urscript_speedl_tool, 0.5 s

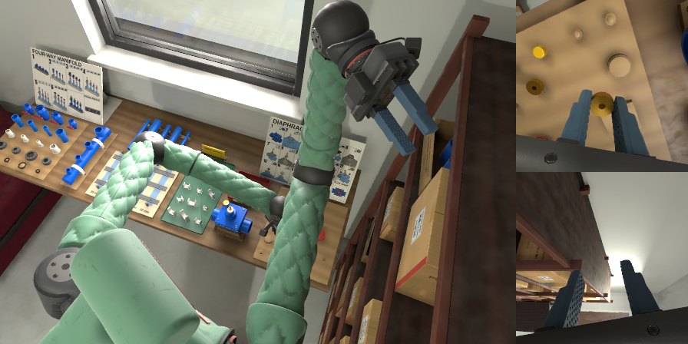R 216 391 313, 41 13 -90, 19 -98 -5, 40. L 87 1391 615, 0 100 0, -56 0 83, 24. Base. Camera 1482, 1 84 55, 100 -1 0

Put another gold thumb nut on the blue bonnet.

speedl(in_tool([-0.001, 0.000, -0.001, 0.00, 0.00, 0.00]), a=5) # right
rq_move(161) # right
speedl(in_tool([0.139, 0.142, -0.102, 0.00, -0.01, -2.11]), a=5) # left
rq_move(221) # left
set_base([0.000, 0.000, 0.000])
